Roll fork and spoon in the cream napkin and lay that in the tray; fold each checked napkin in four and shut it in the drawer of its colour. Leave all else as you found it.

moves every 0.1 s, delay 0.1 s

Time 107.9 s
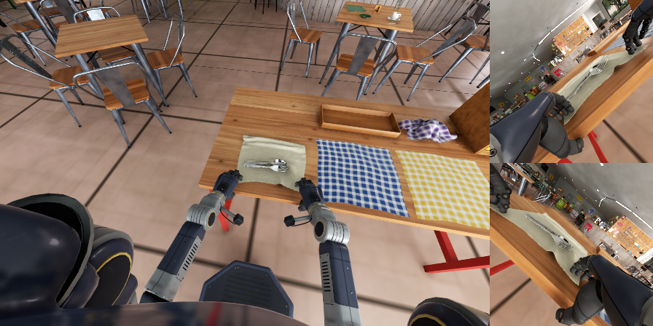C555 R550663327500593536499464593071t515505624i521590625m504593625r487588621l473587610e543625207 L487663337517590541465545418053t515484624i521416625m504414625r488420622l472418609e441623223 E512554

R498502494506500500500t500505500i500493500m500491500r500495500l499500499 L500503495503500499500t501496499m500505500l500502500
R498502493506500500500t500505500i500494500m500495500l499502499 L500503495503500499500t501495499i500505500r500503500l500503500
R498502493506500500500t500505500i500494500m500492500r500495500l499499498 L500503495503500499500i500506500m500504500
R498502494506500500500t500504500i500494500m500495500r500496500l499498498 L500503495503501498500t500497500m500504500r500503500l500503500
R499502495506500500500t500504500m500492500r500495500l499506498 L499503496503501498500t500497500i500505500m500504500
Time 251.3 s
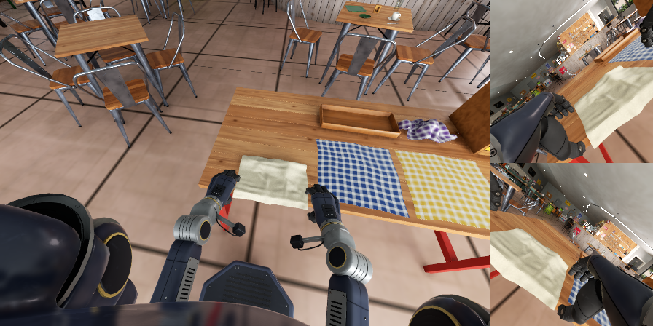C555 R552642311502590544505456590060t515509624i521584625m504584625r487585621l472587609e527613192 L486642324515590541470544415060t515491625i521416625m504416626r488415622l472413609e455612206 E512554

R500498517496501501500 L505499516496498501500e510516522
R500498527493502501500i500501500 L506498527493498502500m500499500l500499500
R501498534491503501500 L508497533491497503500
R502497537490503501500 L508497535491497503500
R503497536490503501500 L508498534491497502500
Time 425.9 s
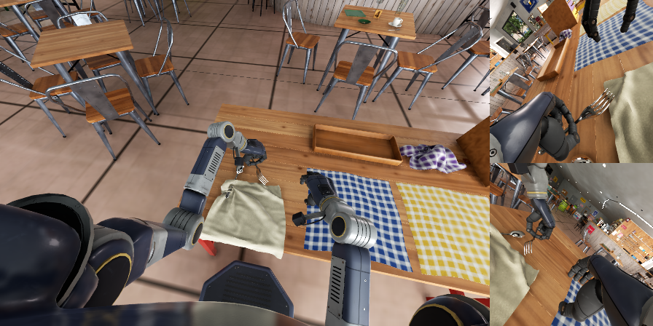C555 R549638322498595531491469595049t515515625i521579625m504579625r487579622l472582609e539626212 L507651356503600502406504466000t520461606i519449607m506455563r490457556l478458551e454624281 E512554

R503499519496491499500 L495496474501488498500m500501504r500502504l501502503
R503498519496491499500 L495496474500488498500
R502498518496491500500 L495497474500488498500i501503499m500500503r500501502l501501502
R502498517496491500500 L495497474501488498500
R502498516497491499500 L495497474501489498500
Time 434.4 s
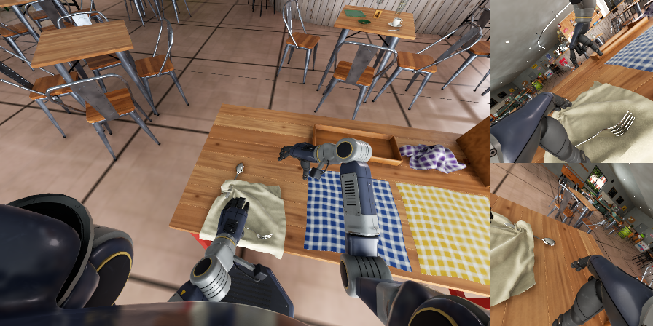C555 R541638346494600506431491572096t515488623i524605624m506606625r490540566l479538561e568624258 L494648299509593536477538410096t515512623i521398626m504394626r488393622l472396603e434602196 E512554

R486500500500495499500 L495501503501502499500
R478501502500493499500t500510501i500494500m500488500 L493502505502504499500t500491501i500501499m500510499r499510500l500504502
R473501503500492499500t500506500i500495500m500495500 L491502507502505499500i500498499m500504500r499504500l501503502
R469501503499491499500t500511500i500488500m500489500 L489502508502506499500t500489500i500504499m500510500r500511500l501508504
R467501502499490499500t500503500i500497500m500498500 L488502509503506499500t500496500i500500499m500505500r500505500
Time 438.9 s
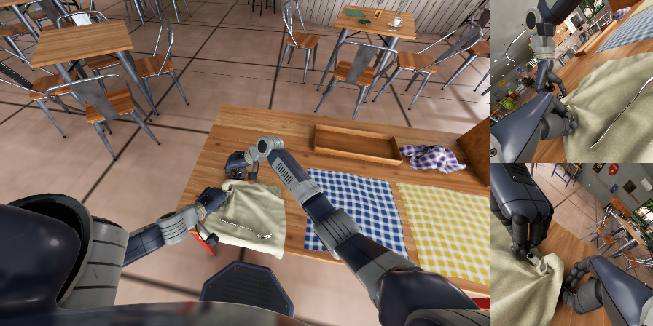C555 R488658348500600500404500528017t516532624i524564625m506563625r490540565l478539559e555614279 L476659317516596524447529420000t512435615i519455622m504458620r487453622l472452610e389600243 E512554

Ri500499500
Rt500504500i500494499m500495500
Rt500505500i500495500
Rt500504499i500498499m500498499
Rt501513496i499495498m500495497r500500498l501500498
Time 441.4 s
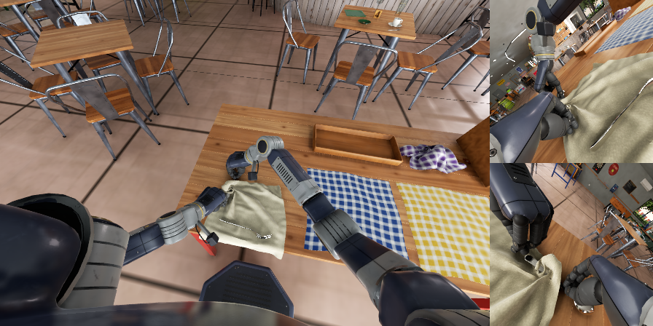C555 R488658349500600500404500528000t515544624i523553625m506551625r490541562l479539556e555614279 L476659317516596524447529420000t512435615i519455622m504458620r487453622l472452610e389600243 E512554

R502497503t501507498i499497499m500496498
R502497504t501509497i499496499m500495498
R502497505t501510496i499495498m500495497
R502498505t501511496m499494497
R502499506t501512495i499494498r500501499
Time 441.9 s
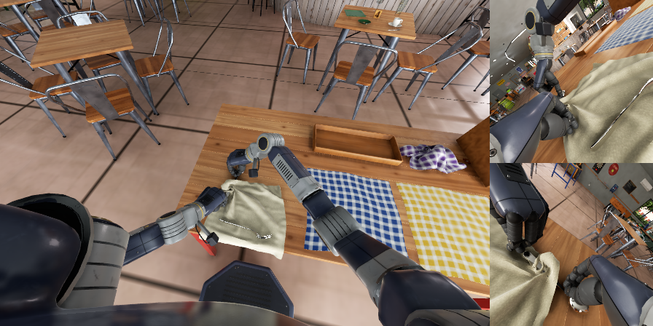C555 R489657351500600500404500528000t515544624i523552625m506551625r490541561l479540556e554612281 L476659317516596524447529420000t512435615i519455622m504458620r487453622l472452610e389600243 E512554

R503498507t501513495i499494498m499493497l500500499
R503498507t501514494i499493497m500493496
R503498507t502515494i498493497m500492496
R504499508t502516493i498493497r500500499
R504499508t502517493m499492496l501500499
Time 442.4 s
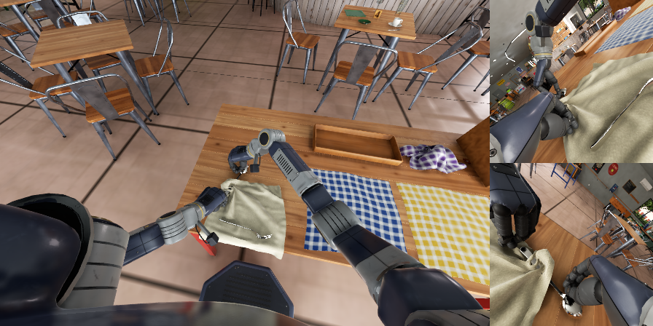C555 R490657356500600500404500528000t516545624i523552625m506550625r490541560l478540555e553609284 L476659317516596524447529420000t512435615i519455622m504458620r487453622l472452610e389600243 E512554

R503499507t502518492i498492496m499491495
R502499506t502519492i498491496r500500499
R502499506t502520491m499490495l500501499
R503499504t502520490i497490496m499490494
R502499502t502521490m499489494r500501499
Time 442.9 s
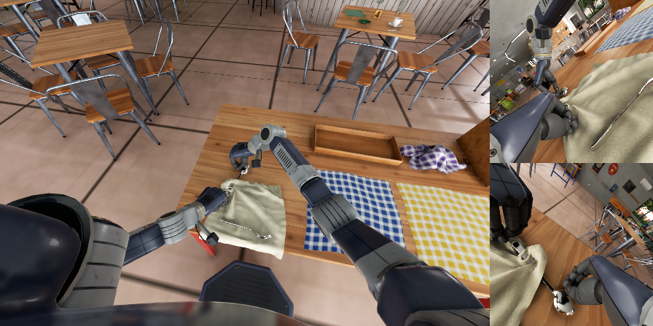C555 R491657359500600500404500528000t516547623i524552625m507550625r490541559l479541553e552607287 L476659317517596524447529420000t512435615i519455622m504458620r487453622l472452610e389600242 E512554

Rt502522489i497489495
R501499500t501521490i497488495
Rt501522489
Rt501523489i496488495m497489494
Rt501524488i497487494r499500499l500500499
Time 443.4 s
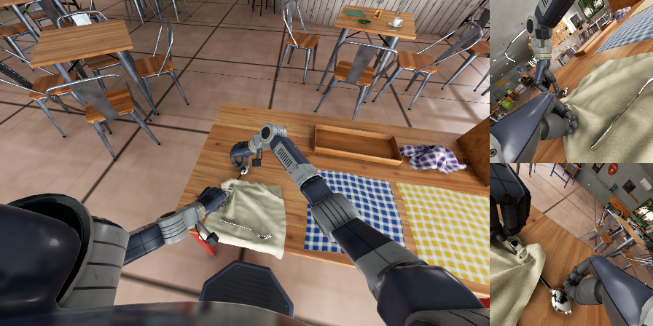C555 R491657360500600500404500528000t516547623i524553625m507549625r490542559l479541553e552607287 L476659317516596524447529420000t512435615i519455622m504458620r487453622l472452610e389600242 E512554

Rt503527485i496485493m498487492
Rt504525486i496484493
R500498497t503520489i496486494m501493495
R500495494500502500500t501506496i499492496m500501499r500499502l501499502
R500492491500505500500t500488502i500502499m501513504r500499504l500499503
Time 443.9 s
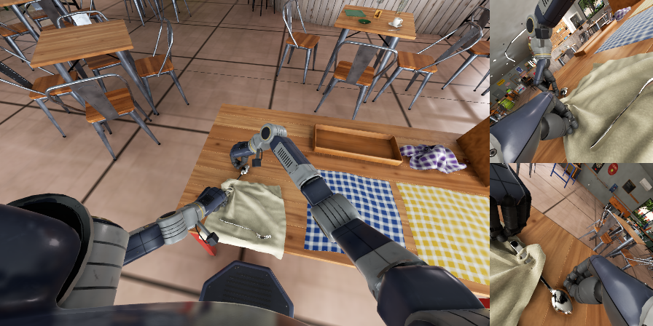C555 R491656359500600500404500529000t515552621i524554626m505543621r490542558l478541553e553607286 L476659317517596524447529420000t512435615i519455622m504458620r487453622l472452610e389600242 E512554

R500490489500506500500t500482503i500505500m501516505r501497505l501498506
R500490488500506500500t499482504i500505500m501516505r501497504l500499505
R500490489500506500500t498484503i500505500m501513503r500499503
R499491490500506500500t499490501i500506500m500508501r500500502l500500502
R500493491500505500500
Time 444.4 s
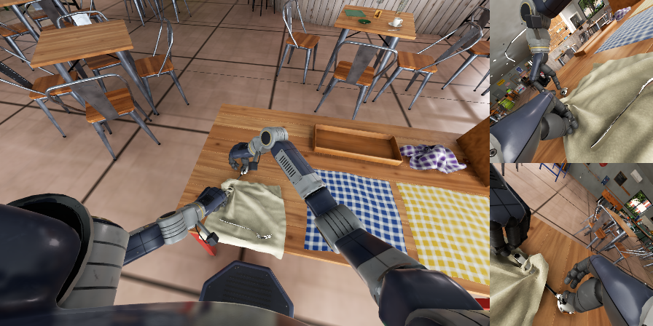C555 R491651354500600500408500540014t515532624i524562625m506562625r490539564l478539559e555612281 L476659317516596524447529420000t512435615i519455622m504458620r487453622l472452610e389600243 E512554

R500495493500503500500t500497500r500501501
Rr500501501
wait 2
Rr500500501
Rt500498501i500502501m500499499
Rt500490502i499512503m500492494
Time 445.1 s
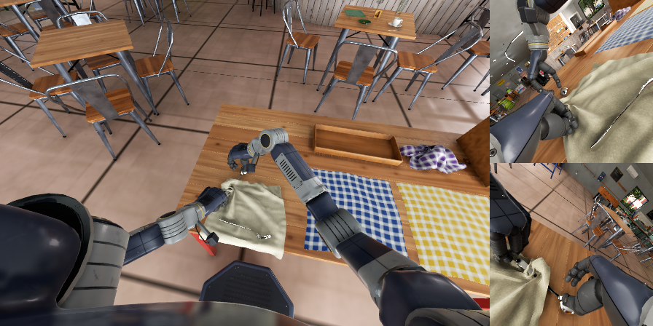C555 R491650352500600500409500543020t515529624i524565626m506564625r490540566l479539560e556613280 L476659317516596524447529420000t512435615i519455622m504458620r487453622l472452610e389600243 E512554

Rt500476502i496527502m499481477
Rt500466499i493534498m500481461
Rt500468497i494529496m500489459
Ri495516496m501497476
Rm501499491
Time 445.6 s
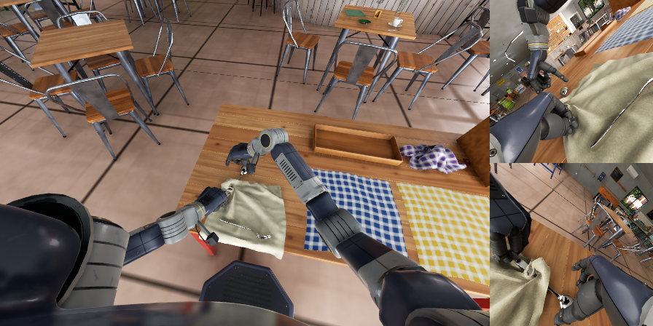C555 R491650352500600500409500543069t515490624i517605624m506543579r490540566l479539560e556613280 L476659317516596524447529420000t512435615i519455622m504458620r487453622l472452610e389600243 E512554

Rm500500495
Rm500501496
R501500499t500507501i499496501
R501502498500501500500
R501505496t500514501i499489501
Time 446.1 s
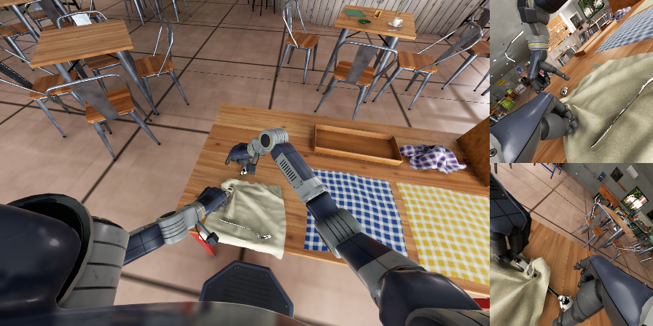C555 R491650352500600500410500543064t515493624i515602625m506544574r490540566l479539560e556613280 L476659317516596524447529420000t512435615i519455622m504458620r487453622l472452610e389600243 E512554

R501506495500501500500t500504501i500491502
R501506495500502500500t500513502i500486502m500500498r500501498l500500498
R501506495t500504500i500496500m501500500r500501500l501500500
R500507495500502500500t500507494i500494492m500500501
R500507496t500505489i500496489r500500501l500500501
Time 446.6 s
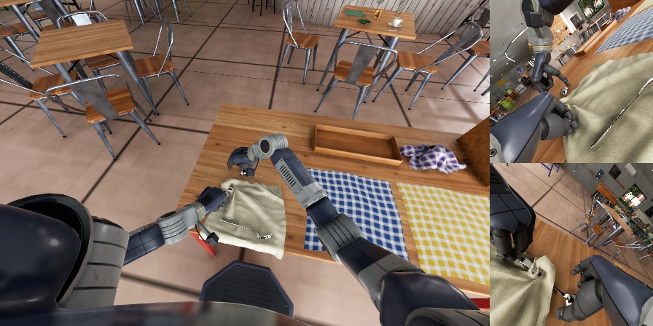C555 R491654350500600500411500546045t515506624i515588625m506544574r490541566l479539559e556616277 L476659317516596524447529420000t512435615i519455622m504458620r487453622l472452610e389600243 E512554

R500505496500501500500t501510483i501490483
R501504497501501500500t501510486i501490487
R501502497t501511491i502490492
Rt501510497i502490498
Rt501505499i501495500
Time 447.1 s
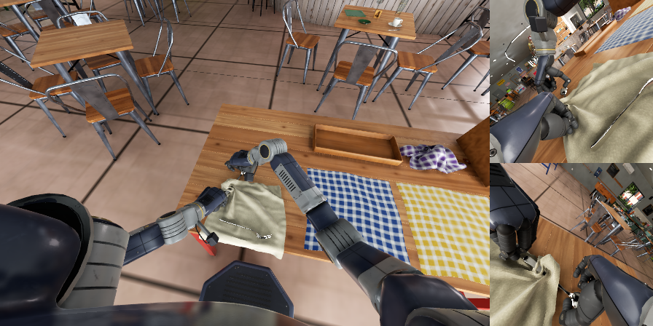C555 R491656349500600500412500547022t517521607i517572607m506544575r490541566l479539560e556617275 L476659317516596524447529420000t512435615i519455622m504458620r487453622l472452610e389600243 E512554

Rt501507500i500495500
Rt500501500i500499500
Rt500502498i501493497m500500498r500500498l500500498
Rt500501500i500497500m500500499r500499500l501500500
Rt500501500i500499500
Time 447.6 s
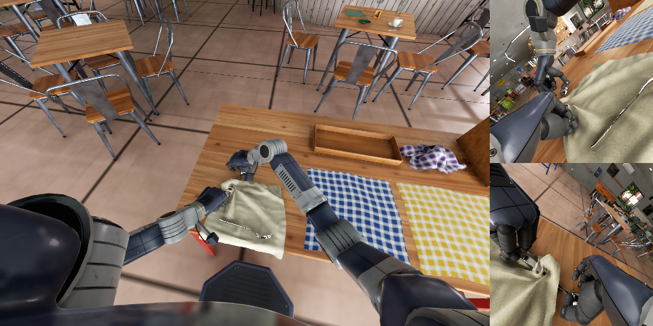C555 R491656349500600500412500547013t517526606i518565606m506544573r490540565l479539559e556617275 L476659317516596524447529420000t512435615i519455622m504458620r487453622l472452610e389600243 E512554

Rt501506499i501495499m500500499r500500499l500500499
R500502500t500502500i500500501m500500501r500501500l500500501
R501506500500501500500t500502500i500497500m501500500l500500499
R501508499t500499501i500502501m500500501l500500501
R501510499500502500500i500500501m500500501r500500501
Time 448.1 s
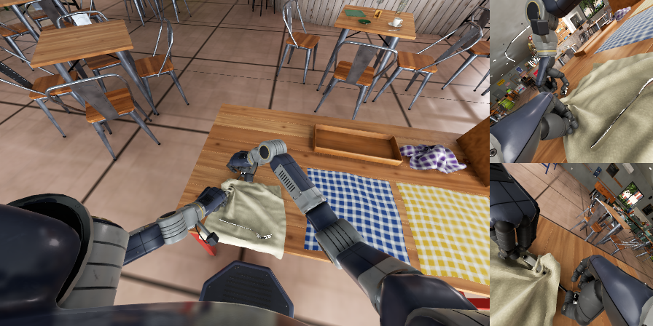C555 R491658349500600500412500548009t517530606i518563607m507544573r490541566l479539559e556617274 L476659317516596524447529420000t512435615i519455622m504458620r487453622l472452610e389600243 E512554

R500511499t500500501
R501511499500501500500t500501500
R501509499500501500500
R501506500
R500503500500501500500
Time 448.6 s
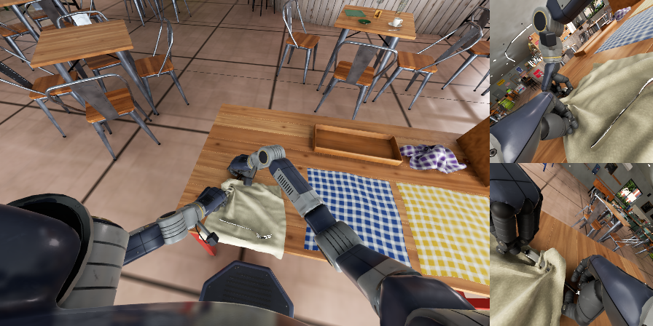C555 R491663349500600500413500550008t518530606i518564608m506543574r490541566l479539560e556618273 L476659317516596524447529420000t512435615i519455622m504458620r487453622l472452610e389600243 E512554

R501501499
hold
hold
R501501499t500501500i500499500
Rt500505500i500495500
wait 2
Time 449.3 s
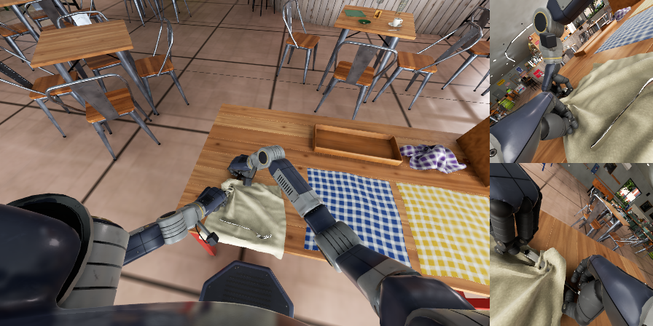C555 R491663349500600500414500550003t518534606i518560607m506543574r490541566l479539560e555618273 L476659317516596524447529420000t512435615i519455622m504458620r487453622l472452610e389600243 E512554

Rt500502500i501496501
Ri501496501
Rt500502500i501495500
Rt500502500i500495500
Rt500503500i500495500
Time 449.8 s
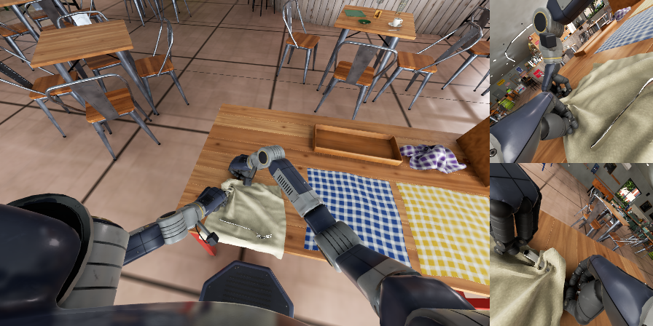C555 R491663349500600500414500550000t518537607i519554607m506544574r490541566l479539560e555618273 L476659317516596524447529420000t512435615i519455622m504458620r487453622l472452610e389600243 E512554

Rt500503500
Rt500501499i500498499r500500499
Rt501506496i501494496m500500497r500500497l500501498
Rt501510493i502490493l501500497
Rm500500497r500500497l501500497
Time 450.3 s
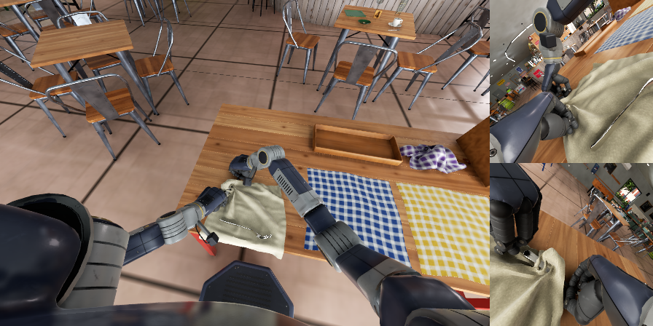C555 R491663349500600500414500550000t518537607i519553607m506544572r490541564l479539558e555618273 L476659317516596524447529420000t512435615i519455622m504458620r487453622l472452610e389600243 E512554

Rt501512493i502489494m500500497r500500497l501500497
Rm500500497
Rm500500497r499500497l500500498
R501501500m500500497r499500497l500500498
R502501502
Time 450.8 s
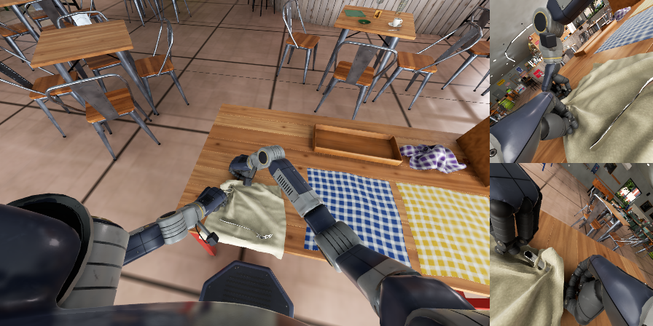C555 R491663349500600500414500550000t518537607i520552607m506544568r490540560l479539554e555618273 L476659317516596524447529420000t512435615i519455622m504458620r487453622l472452610e389600243 E512554

R504501503m500500497r500501497l500501498
R505501505
R505501506m500500497l500501498
R505501506
R506501507m500501498r500501499l500501499
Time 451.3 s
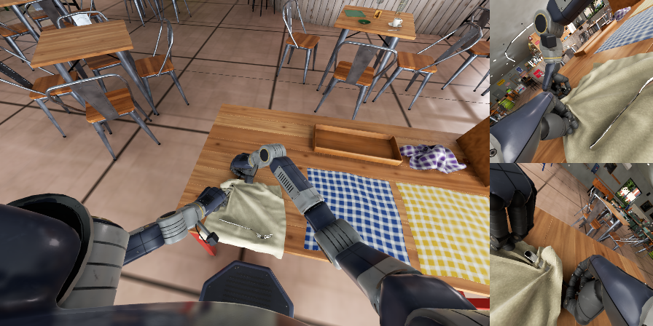C555 R492663352500600500414500550000t518537607i520552607m506544564r490541557l478541552e555617275 L476659317516596524447529420000t512435615i519455622m504458620r487453622l472452610e389600243 E512554

R506501508
R506501508
R506501507r500501499
R507501508
R507501508
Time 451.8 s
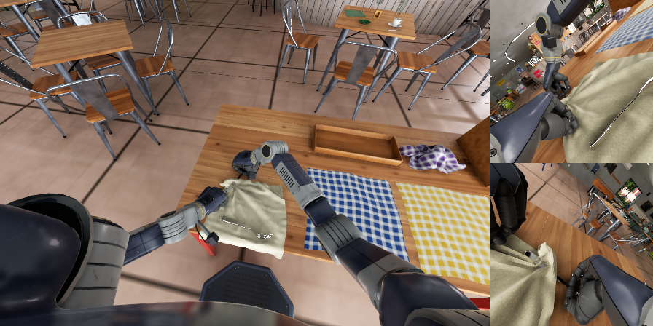C555 R494663355500600500413500550000t519537606i520552608m506545563r490543556l478541551e555615278 L476659318517596524447530420000t512435615i519454622m504458621r487453622l472452610e389600243 E512554

R506501507
R504501504
R504501503
hold
hold
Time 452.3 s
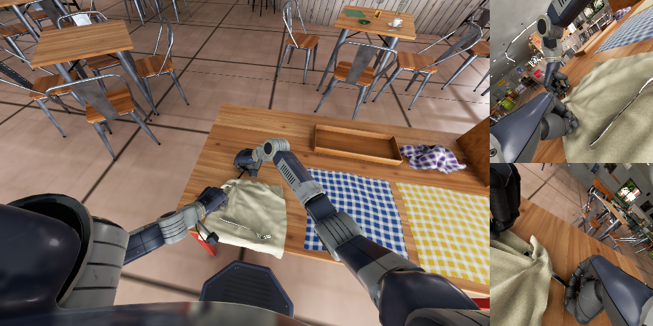C555 R496663357500600500413500550000t518537606i520552607m506545563r490543556l478541551e555614279 L476659318517596524447530420000t512435615i519454622m504458621r487453622l472452610e389600243 E512554

hold
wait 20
R503501502
R504501504
R505501506
R505501506
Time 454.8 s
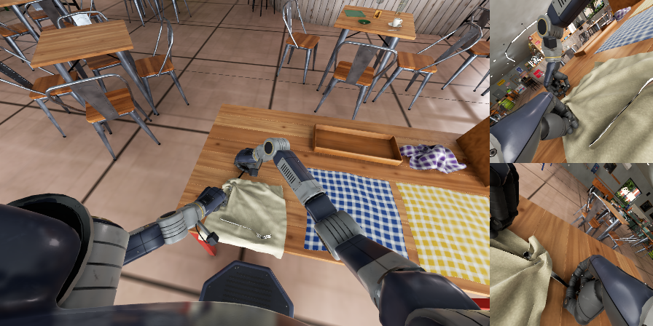C555 R496663358500600500413500550000t519537606i520552607m506545563r490543556l478541551e555614280 L476659318517596524447530420000t512435615i519454622m504458621r487453622l472452610e389600243 E512554

R506501507
R507501508
R507501509
R506500508
R507500508
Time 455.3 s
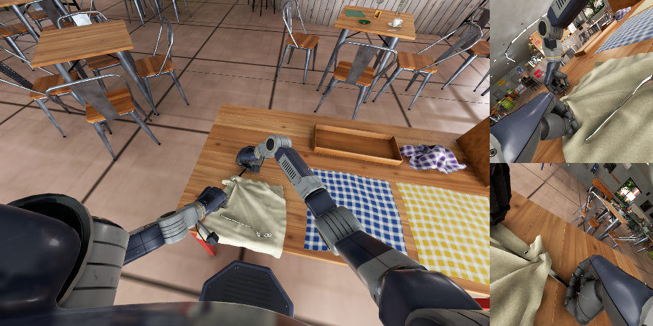C555 R498663362500600500413500550000t519537606i520552607m506545563r490543556l478541551e555612282 L476659318517596525447530420000t512435615i519454622m504458621r487453622l472452610e389600243 E512554

R507500508
R507500508
R506500507
R504500505
R503500504
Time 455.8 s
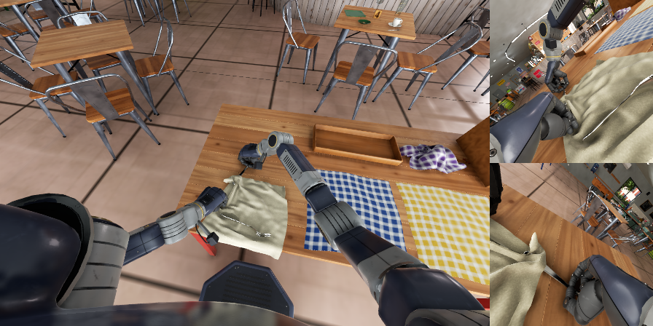C555 R500663365500600500414500550000t519537606i520552607m506545563r490543556l478541551e555610284 L476659317517596524447530420000t512435615i519454622m504458621r487453622l472452610e389600243 E512554

R503500503
hold
hold
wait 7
L500499499t506491494m500501500l500499500
L500495499t505499499i500505497m500498501r500498500l500497500e496496507
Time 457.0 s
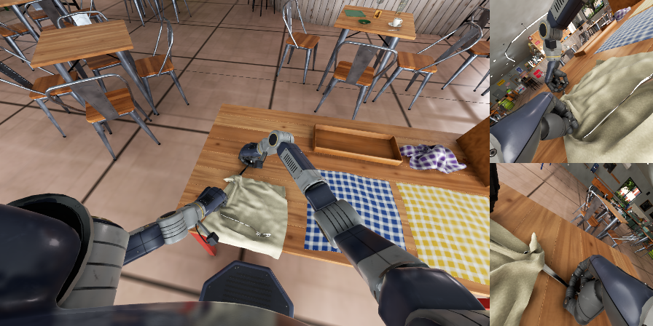C555 R500663366500600500414500550000t519537606i520552607m506545563r490543556l478541551e555609284 L476659317516596524447529420000t512435615i519455622m504458621r487453622l472452610e389600243 E512554

L501491500499500501500t503518506i501493501m499490503r500490500l501494500e495494511
L501490501t503525509i501491503m499489504r500493499l500493500e495495512
L501490502499500501500t502533510i501481504m499480505r500483501l499486500e496496512
L501492503498500501500t501534510i501482504m499482505r500489500l499488500
L503493505497499502500t501534511l500491500
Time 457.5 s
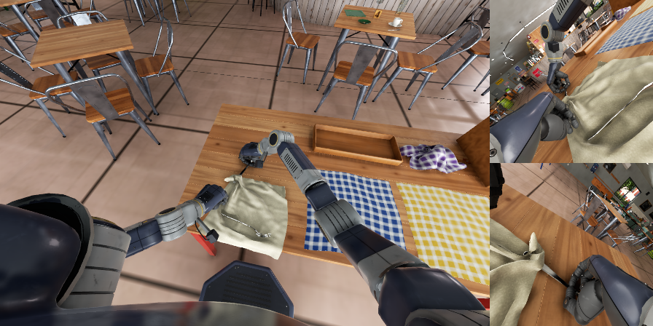C555 R501663366500600500414500550000t519537607i520552607m506545563r490543556l478541551e555609284 L476655318515596522447527420000t513436613i521454621m504457618r487440622l472440610e386597249 E512554

L505495508496497503500i501482505l501496500
L508496511494496504500m499484508e510511526
L509496514492495505500e517519525
L510496515492494505500e524526520
L510497514492495505500e528528514
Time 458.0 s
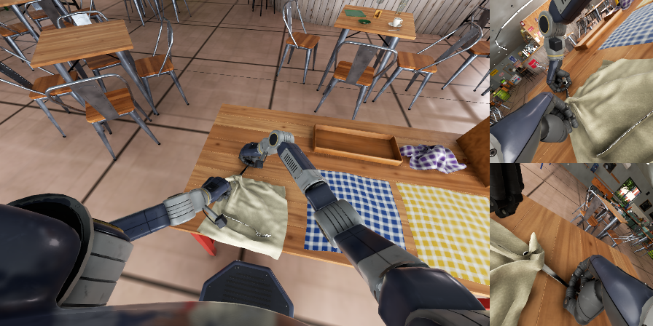C555 R501663366500600500414500550000t519537607i520552607m506545563r490543556l478541551e555609284 L479653324507599512451514414000t514437612i521454619m505457617r487436622l473434609e393605261 E512554

L508498511494496504500e526524509
L506499507496497503500e521517504
L503501504e514512499
L501504501e509508494
Rt499512493 L500509500500500500500e506507492
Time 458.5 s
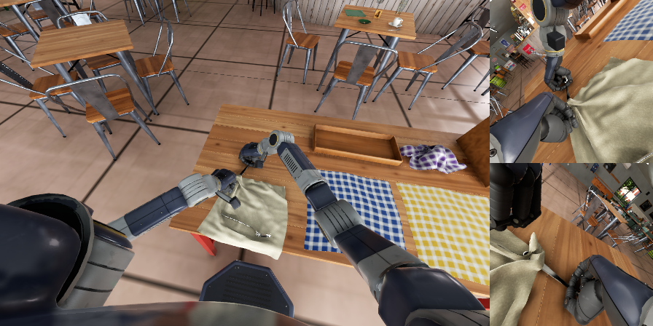C555 R500663366500600500414500550000t519537607i520552607m506545563r490543556l478541551e555609284 L482653328502600503456504410000t514437612i521454619m505457617r487436622l473434609e402613262 E512554

L501512500e506506491
L500513500e506505491
L500512500e506505492
Rt499507496i501493496m500500501 L501510500
Rt499504498i501496498m500500502r500500502l501500501 L501507499
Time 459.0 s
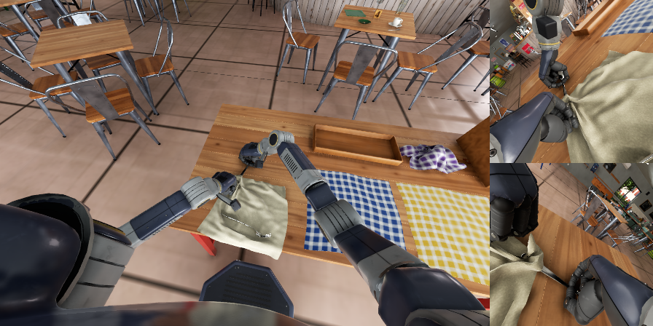C555 R500663366500600500414500550000t518537606i519552607m506545563r490543556l478541551e555609284 L482659329502600503456503411000t514437612i521454619m505457617r487436622l473434609e405616258 E512554

Rt499503498i501497498m500499504r500499503l501499503
Lr500499501
Rm500499504r500499503l500499503
Ri500497499 Lr500498501
Rr500500502
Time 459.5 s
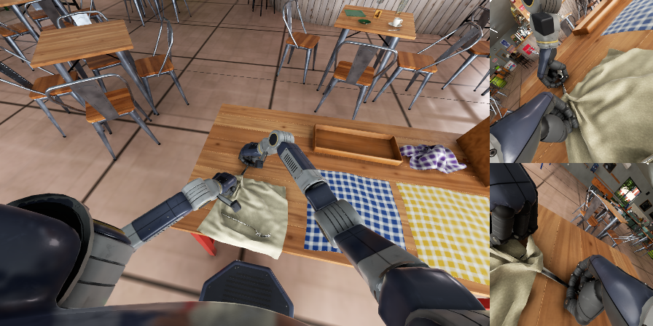C555 R501663366500600500414500550000t518537606i520552607m506543568r490541560l479540554e555609284 L482660329502600504455504411000t514437612i521454619m505457617r487436621l473434609e405616258 E512554

hold
Rm500500501
Lr500498502
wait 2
R502500501 Lr501497502
R503500503
R504500504
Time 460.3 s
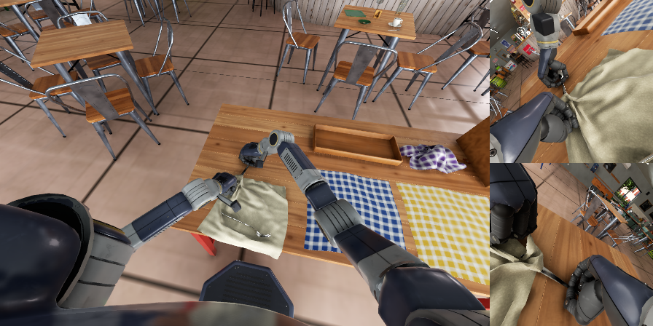C555 R501663367500600500414500550000t517537606i520552607m506543569r490542561l478540555e555609285 L482660329502600504456504411000t514437612i521454619m505457617r488436622l473434609e405616258 E512554

R504500505
R504500506 Lr500496501
R504500506
R505500506 Lr499496501
R505500506
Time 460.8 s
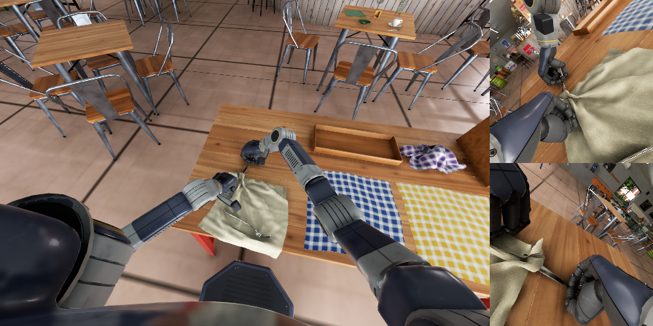C555 R503663370500600500414500550000t517537606i520552607m506543569r490542561l478540555e554606288 L482660329502600504456504411000t514437612i521454619m505457617r488435621l473434609e405616258 E512554

R504500505
R504500504 L500503499
R503500504
R503500503
hold
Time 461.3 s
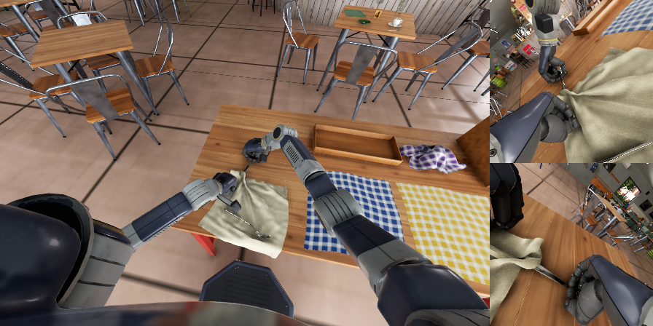C555 R504663372500600500414500550000t517537606i520552607m506543569r490542561l478540555e553604290 L482660329502600504455504411000t514437612i521454619m505457617r487436621l473434609e405616258 E512554

Lr500496502
hold
Lr500495502
hold
hold
Lr499495502
hold
hold
Rt501504498l500500501
hold
hold
hold
Lr500494502
hold
hold
hold
Lr499494502
hold
hold
hold
hold
L500503499
hold
hold
hold
hold
Lr500494503
hold
hold
hold
hold
Lr499493502
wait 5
Lr499493501
hold
hold
Lr500494502
hold
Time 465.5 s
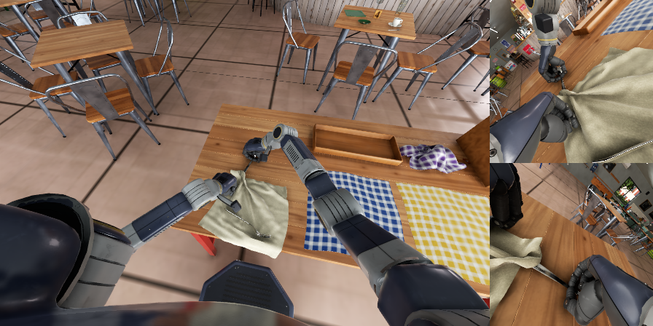C555 R505663373500600500414500550000t518537606i520552607m506543569r490542561l478540556e553604290 L482660329502600504456504411000t514437612i521454619m505457617r488435622l473434609e405616258 E512554

Lr500495502
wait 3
Lr500496503
hold
R501500500
R502500502
R504500504500501500500
R505500505
R505499505500501500500 Lr499496501
R505499505500502500500
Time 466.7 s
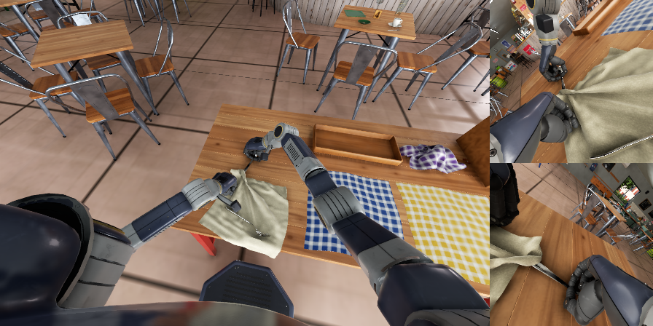C555 R506663374500600500414500551000t518537606i520552607m506543569r490542561l478540556e553602291 L482660329502600504456505411000t514437612i521454619m505457617r488435622l473434609e405616258 E512554

R505499505
R506499505501501500500
R505499505501501500500
R505499505500502500500
R504499504 Lr500498501
